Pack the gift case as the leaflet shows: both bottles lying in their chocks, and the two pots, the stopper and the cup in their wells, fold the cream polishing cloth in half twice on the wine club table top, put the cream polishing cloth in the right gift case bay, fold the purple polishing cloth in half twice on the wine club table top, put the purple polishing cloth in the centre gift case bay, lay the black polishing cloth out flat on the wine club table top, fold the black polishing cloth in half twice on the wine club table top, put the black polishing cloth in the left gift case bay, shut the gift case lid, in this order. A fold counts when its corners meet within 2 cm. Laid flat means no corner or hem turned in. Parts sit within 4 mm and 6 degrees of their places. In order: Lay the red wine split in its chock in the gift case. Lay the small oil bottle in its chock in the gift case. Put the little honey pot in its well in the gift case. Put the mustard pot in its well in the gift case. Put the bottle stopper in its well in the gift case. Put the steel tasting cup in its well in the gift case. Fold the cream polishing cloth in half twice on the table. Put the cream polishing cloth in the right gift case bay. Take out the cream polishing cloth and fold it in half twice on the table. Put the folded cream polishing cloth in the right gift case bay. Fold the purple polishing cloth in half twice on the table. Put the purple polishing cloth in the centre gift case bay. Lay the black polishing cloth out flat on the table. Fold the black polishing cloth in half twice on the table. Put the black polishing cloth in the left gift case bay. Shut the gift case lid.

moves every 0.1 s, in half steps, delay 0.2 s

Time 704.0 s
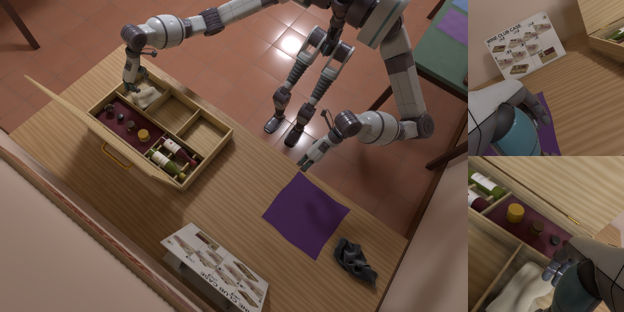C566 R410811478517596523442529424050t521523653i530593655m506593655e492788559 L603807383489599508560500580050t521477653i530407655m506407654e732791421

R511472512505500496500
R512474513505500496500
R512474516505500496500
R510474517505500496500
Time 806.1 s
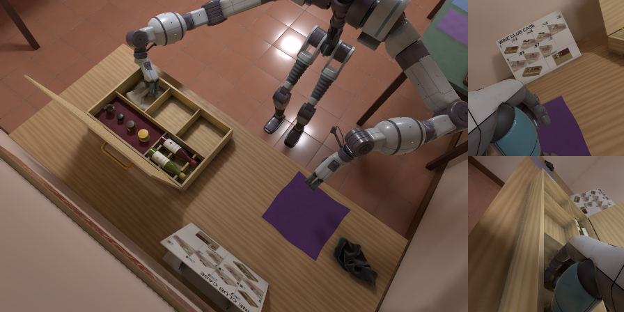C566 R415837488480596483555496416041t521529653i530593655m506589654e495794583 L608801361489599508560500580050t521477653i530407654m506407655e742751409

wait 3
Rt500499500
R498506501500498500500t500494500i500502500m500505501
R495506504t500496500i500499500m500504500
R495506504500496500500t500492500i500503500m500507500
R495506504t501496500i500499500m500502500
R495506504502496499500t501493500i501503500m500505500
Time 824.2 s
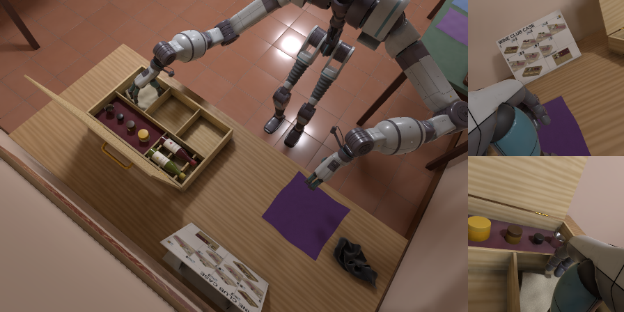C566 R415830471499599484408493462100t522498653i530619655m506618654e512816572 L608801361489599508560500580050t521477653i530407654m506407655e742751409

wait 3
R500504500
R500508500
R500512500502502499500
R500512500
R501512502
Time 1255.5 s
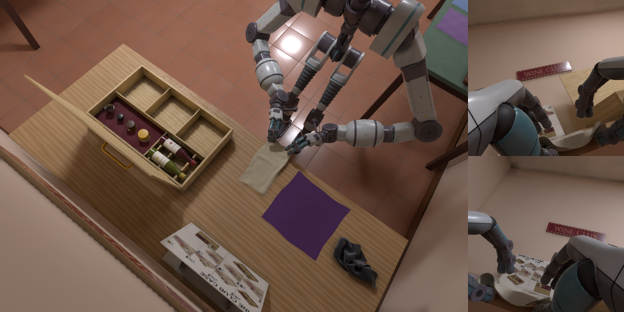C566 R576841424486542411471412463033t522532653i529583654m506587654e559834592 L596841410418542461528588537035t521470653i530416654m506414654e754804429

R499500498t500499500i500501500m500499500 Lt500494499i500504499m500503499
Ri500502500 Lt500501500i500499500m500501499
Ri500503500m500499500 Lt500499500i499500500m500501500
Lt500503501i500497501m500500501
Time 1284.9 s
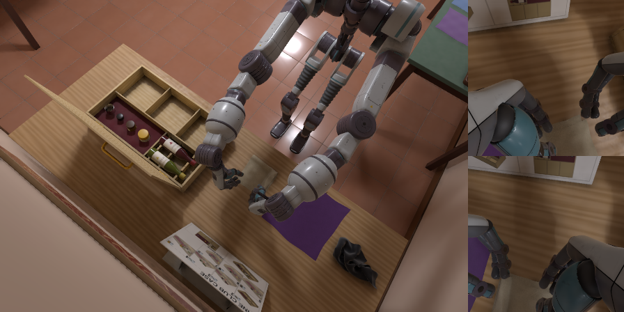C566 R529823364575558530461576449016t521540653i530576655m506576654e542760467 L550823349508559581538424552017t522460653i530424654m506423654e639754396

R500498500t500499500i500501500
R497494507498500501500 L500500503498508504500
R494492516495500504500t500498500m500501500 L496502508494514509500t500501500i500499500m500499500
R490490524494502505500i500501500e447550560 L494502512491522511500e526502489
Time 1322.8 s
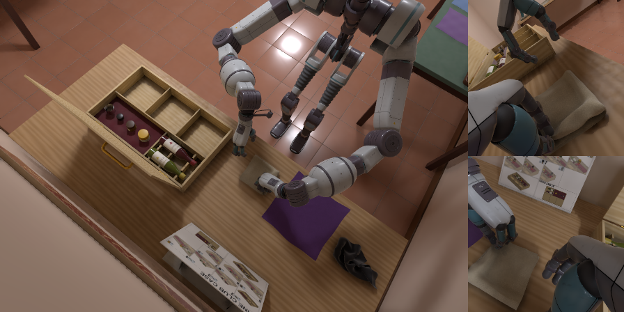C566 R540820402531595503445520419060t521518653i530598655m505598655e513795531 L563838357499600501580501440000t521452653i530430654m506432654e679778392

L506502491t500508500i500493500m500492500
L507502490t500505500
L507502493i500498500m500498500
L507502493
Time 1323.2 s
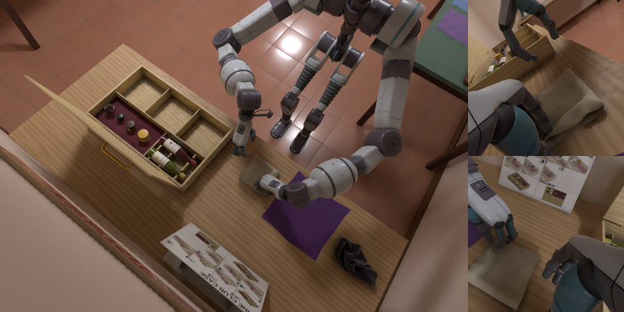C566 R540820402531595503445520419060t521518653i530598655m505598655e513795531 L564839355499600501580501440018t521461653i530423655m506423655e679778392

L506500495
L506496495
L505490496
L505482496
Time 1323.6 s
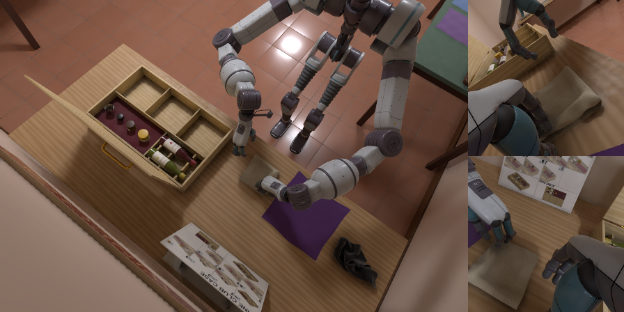C566 R540820402531595503445520419060t521518653i530598655m505598655e513795531 L566839354499600501580501440020t521462653i530422655m506422655e679778391

L503470498
L503460498
L505454496e512476489
L505454496
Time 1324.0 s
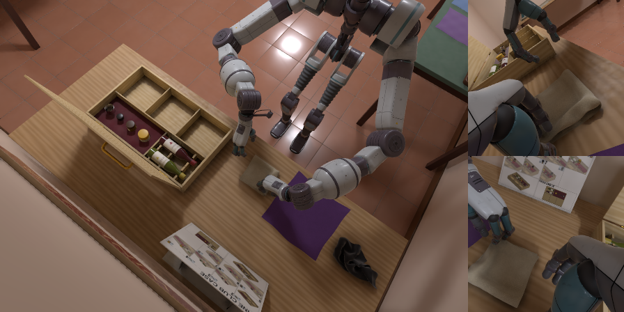C566 R540820402531595503445520419060t521518653i530598655m505598655e513795531 L567834353499600501580501440020t521462653i530422655m506422655e681776391

L502460499
L500470500
hold
L500496500
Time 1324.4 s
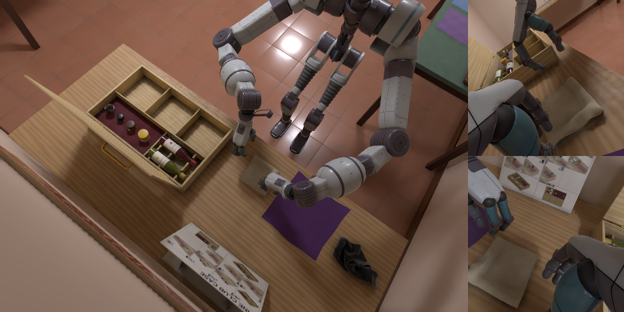C566 R540820402531595503445520419060t521518653i530598655m505598655e513795531 L567825353499600500580501440020t521462653i530422655m506422655e682772389

hold
hold
R500498507497500502500 L497500502500494500500t500501500i500499500m500499500
R500496517492500503500 L496500505500486500500
R500494524489500505500 L496500508500480500500t500502500i500498500m500498500
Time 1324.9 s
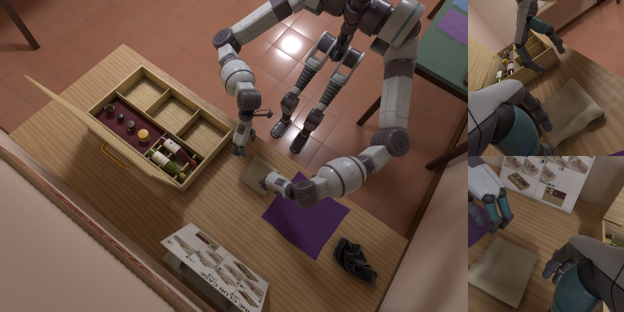C566 R540820402531595502445520419060t521518653i530598655m505598655e513795531 L567824353499600501580501440020t521462653i530422655m506422655e682772388

R501490529487502507500t500499500i499501500m501501500 L494500509498476501500
R504490529486502508500 L492500513498474501500t500502500i500498500m500498500
R503492532485502506500m500501500 L492500513500472500500
R505492531485500506500i500501500 L492500513500472500500t500502500i500498500m500498500
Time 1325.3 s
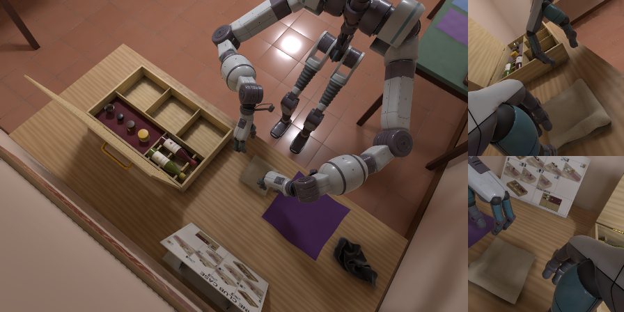C566 R540819407527596495443511418061t521518653i530598655m506599655e511796538 L566824355500600500588500453024t521464653i530420655m506420655e686773389

R502492530486500508500t500499500 L492502513500472500500i500499500
R502492530486502508500 L494502512500474500500t500503500i500497500m500497500e526498499
R502490530486502508500m500501500 L495500511500474500500t500501500i500499500m500499500e526496499
R505492531485502506500 L495498511498472501500t501503500i500497500m500497500e523498501
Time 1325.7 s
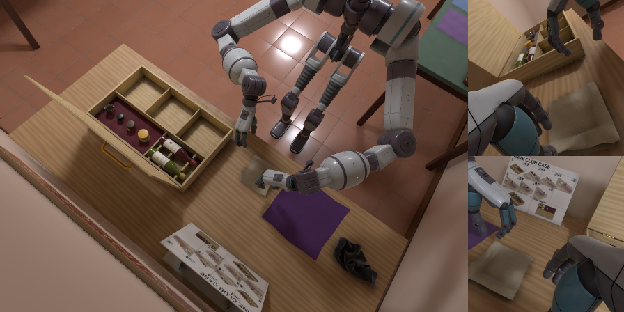C566 R540817413522596484443499418062t521517653i530599655m506599655e511798549 L564825357500600500596500472028t521466653i530418655m506418655e691774389

R504490529485502506500t500499500i500501500 L494500512500472503500t501501500i500499500m500499500e520502503
R503492532486500508500 L494500512501474502500t500503500i500497500m500497500
R503494532486500508500 L494500512500474500500t500501500i500499500m500499500
R504496529486502508500 L491500511500472500500t500503500i500497500m500497500
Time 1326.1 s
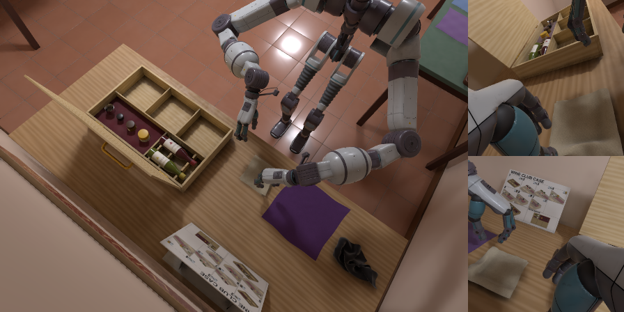C566 R541815419517595473442488420063t521516653i530600655m506600655e511798559 L563824359500600500600500491033t521468653i530416655m506415655e695773389

R505498528485502506500t500499500i500501500m500501500 L491502511498472501500t500501500i500499500m500499500
R503500532485500506500e503498555 L492504513498474501500t500503500i500497500m500497500
R502502533483500507500t500499500i500501500 L491506514500474500500t500501500i500499500m500499500
R501506536483498510500t500499500i500501500m500501500 L491508514500472500500t500504500i500497500m500497500
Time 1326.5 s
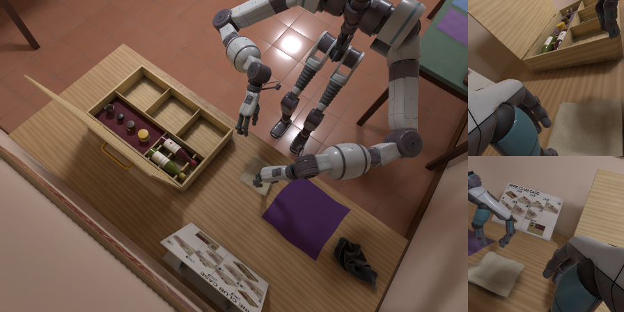C566 R542814425511592463442476422065t521515653i530600655m506601655e512799569 L562825362500600500599500511037t521470653i530413655m506413655e697774389

R502510538480498510500t500499500i500501500m500501500 L490510517500472500500t500501500i500499500m500499500
R502514538478498511500t500499500i500501500 L492510516497474500500t500504500i500497500m500497500
R504516536480498510500t500499500i500501500m500501500 L489510515497474500500t500501500i500499500m500499500
R504516536480498510500t500499500i500501500m500501500 L488512514500474500500t500503500i500497500m500497500e491510504
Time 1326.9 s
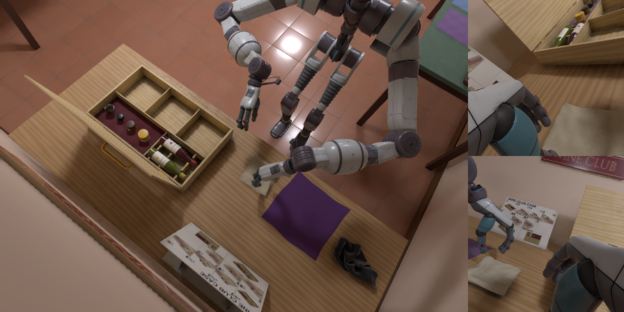C566 R542814432506587452445462426067t521515653i530601655m505602655e513799583 L560826365500600500595500530042t521473653i530411655m506411655e698776390

R504518536480498510500t500499500i500501500 L488514514500472500500t500501500i500499500m500499500
R504518536478498511500t500498500i500502500m500502500 L492512513500472500500t500503500i500497500m500497500
R504516536478498511500i500501500e538510566 L493512515498474501500t500501500i500499500m500499500
R506514535478498511500i500502500e544512564 L491510514498474501500t500503500i500497500m500497500
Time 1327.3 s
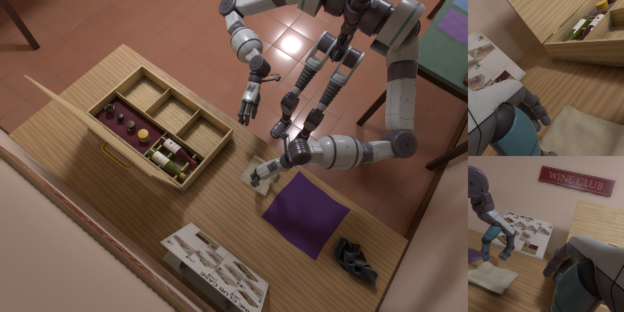C566 R542817439500580440450448431068t521514653i530602655m505602655e519801598 L557829368500600500588500548047t521475653i530408655m506408655e696779391

R505516534481498511500t500499500e554520562 L489512515499472498500t501501500i500499500m500499500
R503518535480498510500t500499500m500501500e570530563 L487512517499472498500t501503500i500497500m500498500
R501518536480498510500t500499500i500501500e583538564 L489514515499474498500t500501500i500499500
R502516538478498511500t500498500i500501500m500502500e599546562 L489512515500474500500t500504500i500497500m500497500
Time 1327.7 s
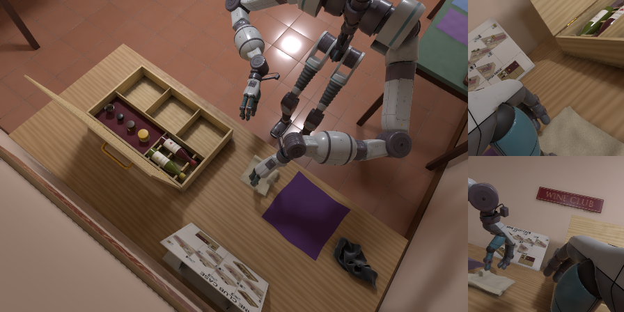C566 R543819446495570429455435439072t521512653i530604655m505604655e528803611 L556831371499600500577501564051t521477653i530406655m506406655e692783393

R503516535478498511500e616554555 L491510514498474501500t500502500i500499500m500499500
R504516529484498509500e608552541 L494510512497480500500t500503500i500498500m500498500
R502512520489500505500e588542526 L493506507499486498500
R500506510e553524511
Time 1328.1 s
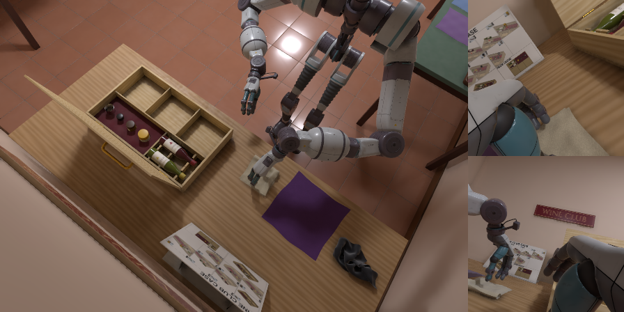C566 R544822453492559419462424448074t521511653i530605655m505606654e546811623 L553833374499600499564501577056t521480653i530404655m505404655e688787395

R497504502
L500502500
hold
hold
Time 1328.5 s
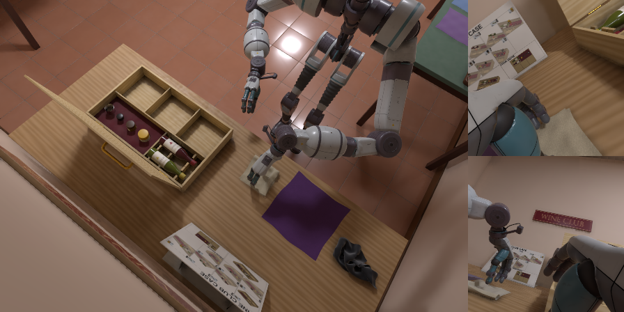C566 R544823454491556417463421451075t521510653i530605655m505606654e558816627 L553833374499600499560501580058t521481653i530403655m505403655e685788396

hold
L500506500
L503520500
L504530502
L504530502
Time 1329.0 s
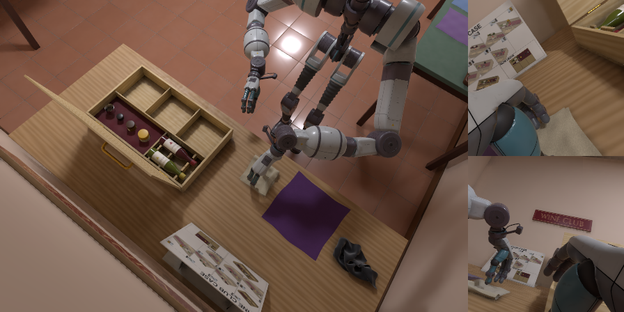C566 R544823455491556417463421451075t521510653i530605655m505606654e558817627 L553835374499600499560501580058t521481653i530403655m505403655e685788396

L501522502
L500514500
L500508500
hold
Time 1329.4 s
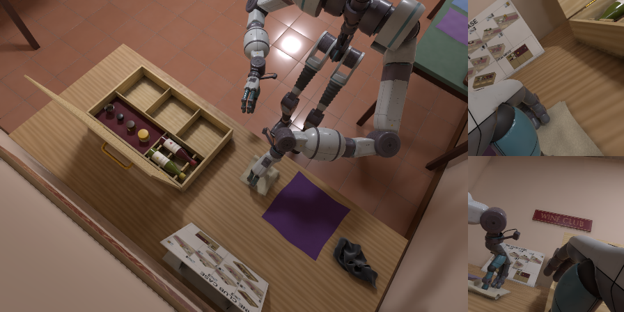C566 R544823454491556417463421451075t521510653i530605655m505606654e558817627 L553840374499600499560501580058t521481653i530403655m505403655e686791398

L500506500
Lm501500500
hold
L500504500
Li499499500
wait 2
Lt501499500
Lm500499500
hold
Li501500500
L498504501500502500500m499500500
L497504502500508500500
L495504506500514500500
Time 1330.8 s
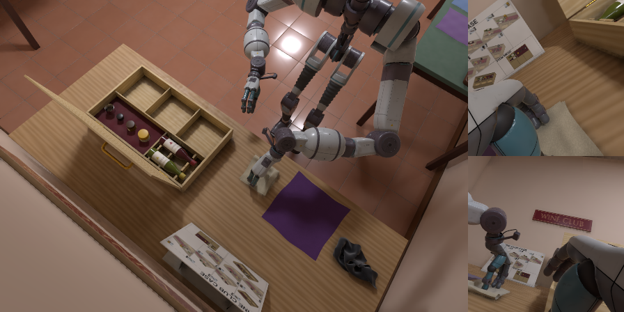C566 R544823455491556417463421451075t521510653i530605655m505606654e558817627 L553840374499600499560501580059t521482653i529403655m506403654e686791398

L493504507500520500500
L491506509500524500500
L491504509501526502500t501499501
L491504511503528500500
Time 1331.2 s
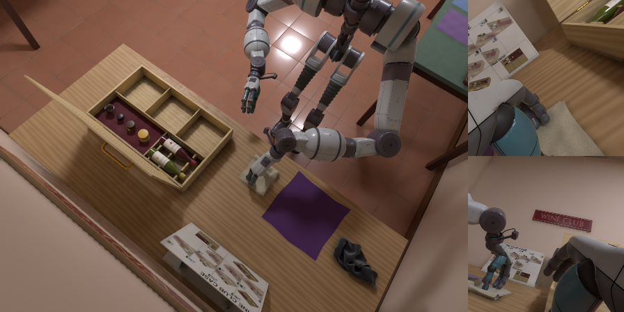C566 R544823455491556417463421451075t521510653i530605655m505606654e558817627 L553840375500600498567501574058t521481653i530403655m505403654e687790397

L493506510501530502500m501500501
L494506512500530500500
L494506512500528500500t501500500
L494506512501530502500
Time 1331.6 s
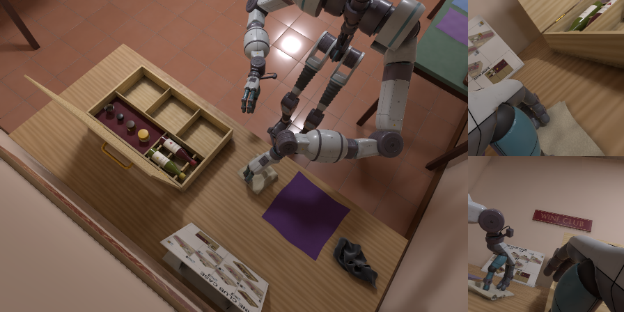C566 R544823455491556417463421451075t521510653i530605655m505606654e558817627 L551840378499600499580501559058t521481654i530403655m505403654e688788396

L495506514501530502500m500499500
L496506515501530502500t501500499
L497506517503530500500
L497504517503528500500
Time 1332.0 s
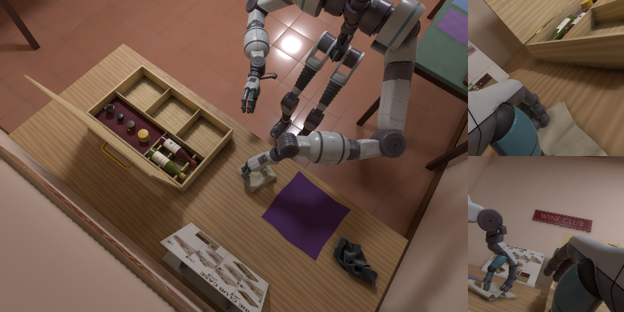C566 R544823455491556417463421451075t521510653i530605655m505606654e558817627 L549840380499600499591501542057t521481654i530403655m506403655e689786395

L498504514503528500500t501501500
L499504516500530500500
L501506514500530500500
L500506517502530499500
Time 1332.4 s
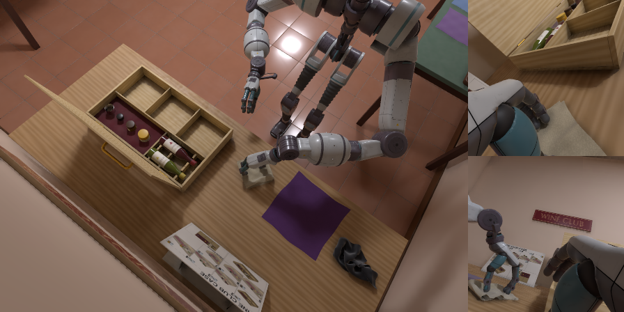C566 R544823455491556417463421451075t521510653i530605655m505606654e558817627 L549840383499600499597501522058t522481653i530403655m506403654e689784394

L502504516503530500500i499500500
L503506518503530500500
L504506516502528499500
L504506516502528499500m501499500
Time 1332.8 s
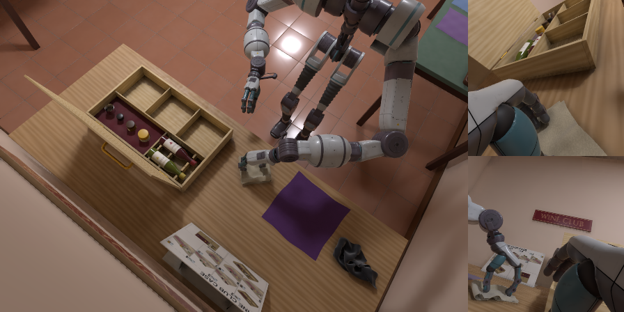C566 R544823455491556417463421451075t521510653i530605655m505606654e558817627 L549840386498600499600502501058t522481653i530403655m506403654e688782393

L504506516502530499500t500501501i501500500
L504506516502530499500
L506506518502530499500m500499500
L508506519502530499500
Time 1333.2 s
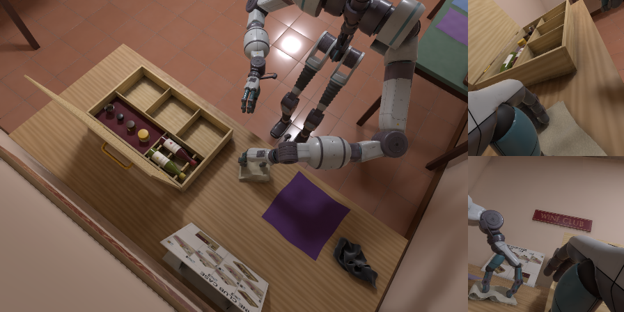C566 R544823455491556417463421451075t521510653i530605655m505606654e558817627 L549840390498600500598501481058t521481653i529403655m506403654e687782393

L509506516502530499500
L509506516502530499500
L509506516503528500500t502501500
L511506515503528500500m499499501
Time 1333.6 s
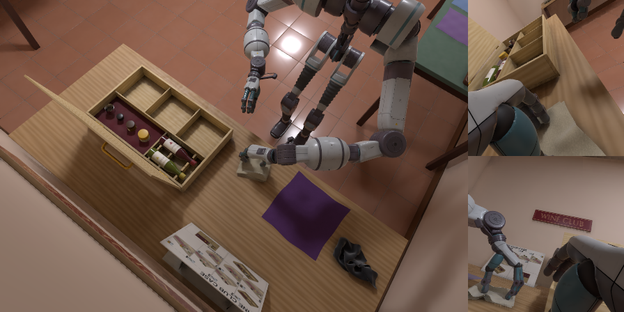C566 R544823455491556417463421451075t521510653i530605655m505606654e558817627 L551840393499600500592501461059t520481654i530403655m506402654e685781393

L511506515502530499500
L513506518502524499500
L515506521t502500499
L520506525
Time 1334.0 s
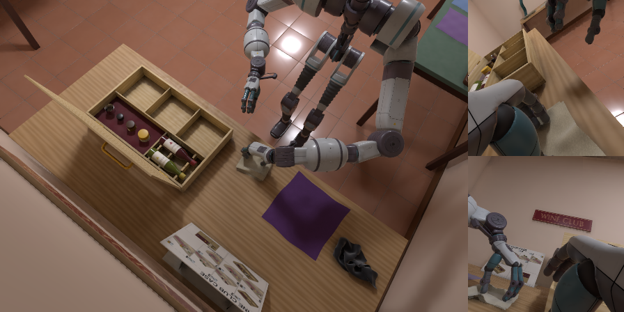C566 R544823455491556417463421451075t521510653i530605655m505606654e558817627 L552840396499600500582501443059t521482654i530403655m505402655e683782393

L521506529
L523504528t501500500m501500500
L523504528
L521506526
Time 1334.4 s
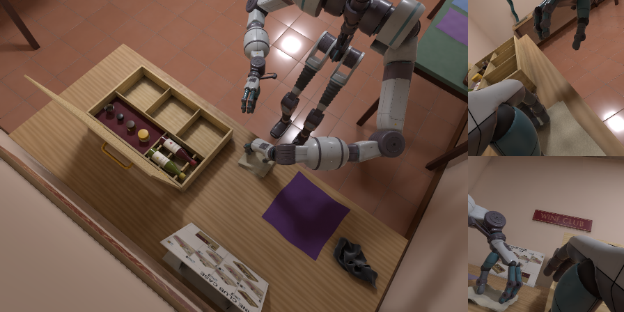C566 R544823455491556417463421451075t521510653i530605655m505606654e558817627 L556840401499600501579502439059t522482653i530403655m505402655e686783393

L519506526
L519504523
L517506520t500499501
L512506513
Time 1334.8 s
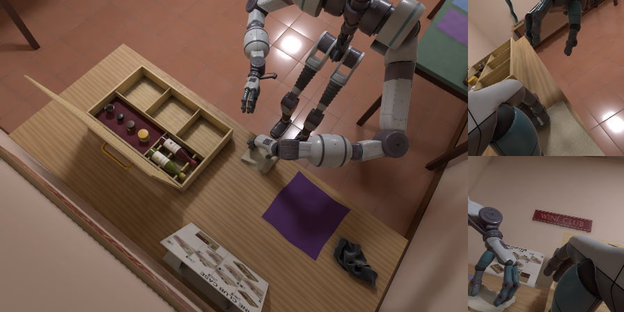C566 R544823454491556417463421451075t521510653i530605655m505606654e558817627 L560840406499600501579502439059t522482653i530403655m506403654e690784393

hold
hold
hold
L502506503
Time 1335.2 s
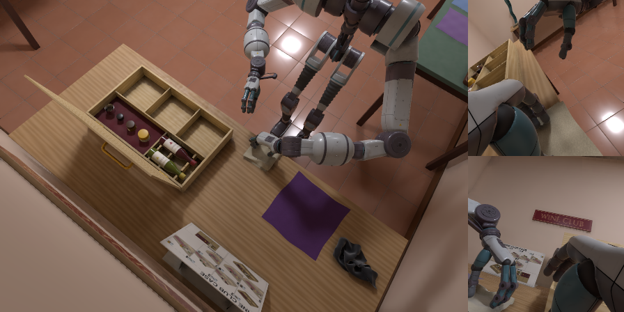C566 R544823455491556417463421451075t521510653i530605655m505606654e558817627 L562840409499600501579501439058t520481653i530403655m506403654e693784394

L505506506
L510504510t502500500
L513504515
L516504518m500500501
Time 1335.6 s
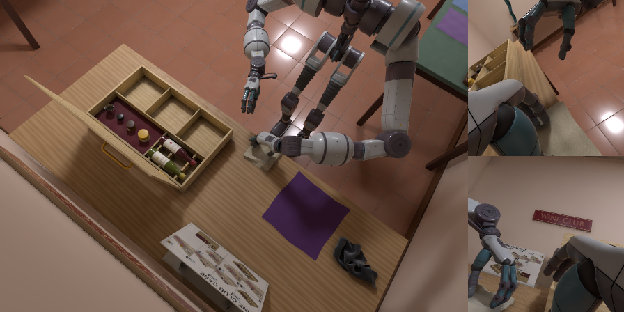C566 R544823455491556417463421451075t521510653i530605655m505606654e558817627 L562840410499600501579501439058t520481654i530403655m506403654e693784394

L516506518t502500500
L514504517
L514506517
L512506516
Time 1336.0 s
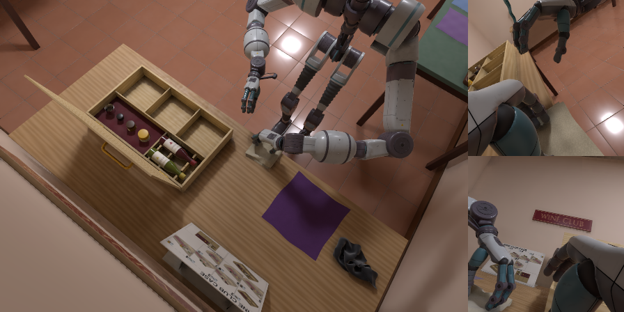C566 R544823455491556417463421451075t521510653i530605655m505606654e558817627 L565840413499600501579501439058t521481653i530403655m506403655e696784394

L511506515m500499500
L511506512
L509504509
L506504505
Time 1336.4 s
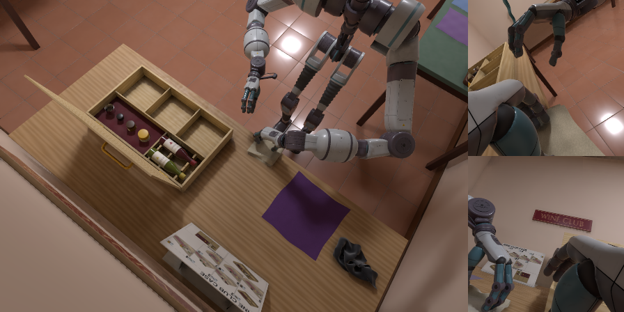C566 R544823455491556417463421451075t521510653i530605655m505606654e558817627 L567840416499600501579501439058t522481653i530403655m506403655e698785394

hold
hold
hold
L500498500
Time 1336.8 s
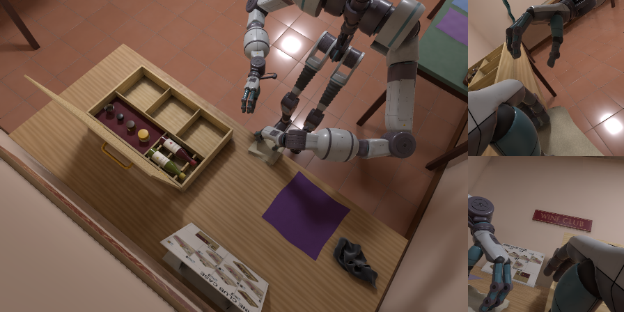C566 R544823455491556417463421451075t521510653i530605655m505606654e558817627 L568840417499600501579501439058t522481653i530403655m506402655e699785394

L501494502t500500499
L503484500
L503472498t499500500
L504460495m500501500
L508458494
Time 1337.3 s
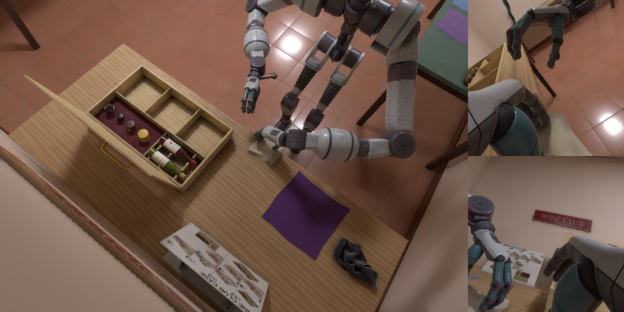C566 R544823454491556417463421451075t521510653i530605655m505606654e558817627 L568838417499600501579501439058t522481653i530403655m506402655e699785394

L514462495
L515470494
L511484495
L503494498
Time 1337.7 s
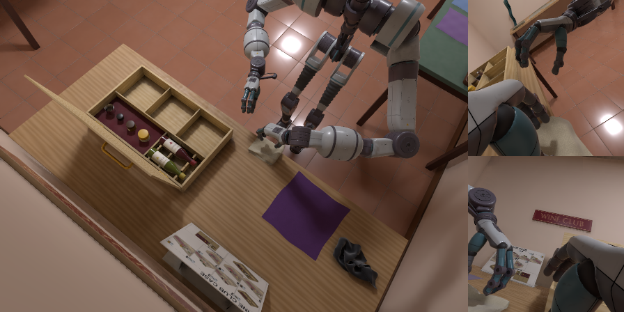C566 R544823454491556417463421451075t521510653i530605655m505606654e558817627 L570830416499600501579501439058t522481653i530403655m506403655e701781392

L498500501500502500500
L498500501
hold
hold
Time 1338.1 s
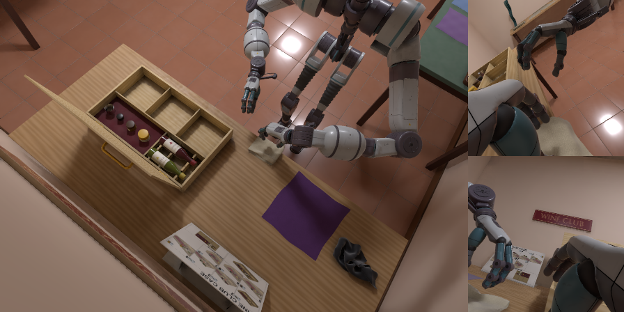C566 R544823454491556417463421451075t521510653i530605655m505606654e558817627 L571828415499600501579501439058t522481653i530403655m506403655e702780392

hold
L497504500
L489520495
L481536491
L479546491
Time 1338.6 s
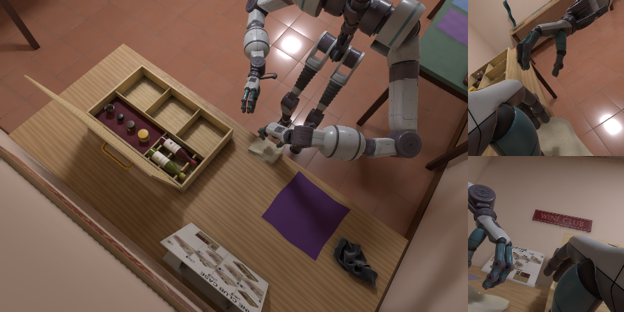C566 R544823454491556417463421451075t521510653i530605655m505606654e558817627 L571828415499600501579501438058t522481653i530403655m506403655e701780392

L483544493
L488540497
L495532496
L499518498
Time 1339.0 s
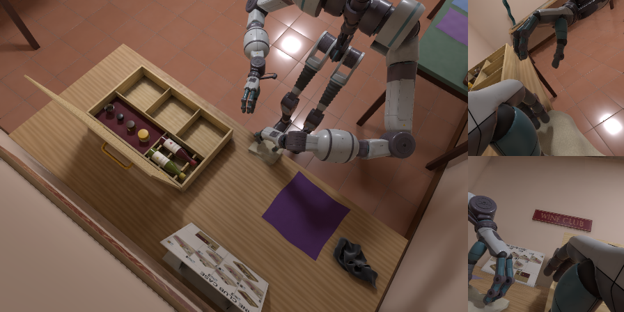C566 R544823454491556418463421451075t521510653i530605655m505606654e558817627 L567837414499600501579501438058t522481653i530403655m506403655e698784394

L500510500
L500508500m500499500
L500506500
hold
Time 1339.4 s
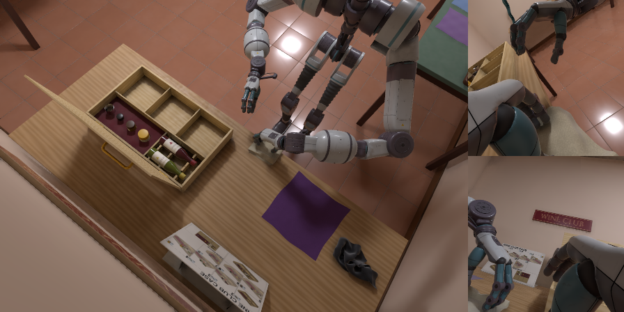C566 R544823455491556417463421451075t521510653i530605655m505606654e558817627 L566840414499600501579501438058t522482653i530403655m506403655e697786395

Lt499500500
L500504500i499500500
Lm500499500
hold
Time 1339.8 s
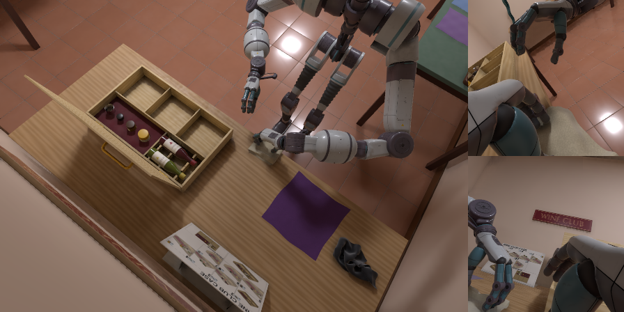C566 R544823455491556417463421451075t521510653i530605655m505606654e558817627 L566840414499600501579501438058t522481653i530403655m506403654e697786395

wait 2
L499504498
L496504495
L494504492t499499500i501500500
L492504489
L491504487
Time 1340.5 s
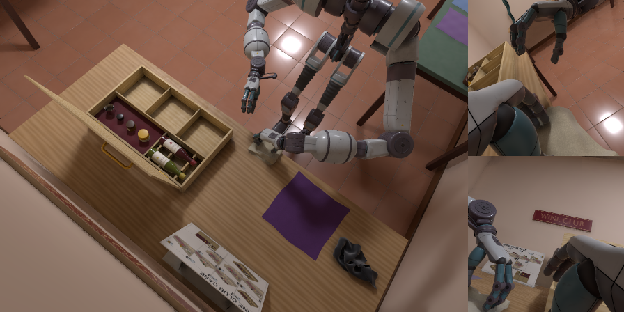C566 R544823455491556417463421451075t521510653i530605655m505606654e558817627 L566840413499600501579501438059t522482653i529403655m506403654e697786395

L491504487
L491504487
L493504487
L495504489
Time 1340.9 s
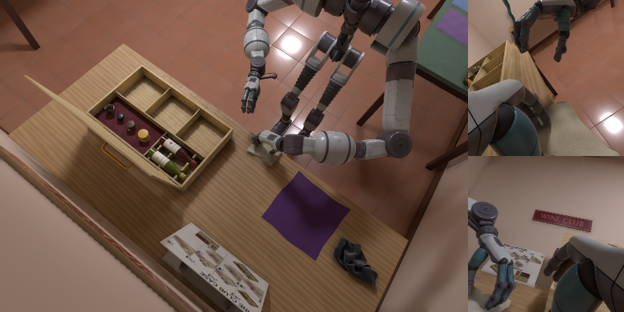C566 R544823455491556417463421451075t521510653i530605655m505606654e558817627 L564840411499600501579501438058t522481653i530403655m506402654e695786394

L495504494
Lt498501500i499500500
L499504498
Lm499500500
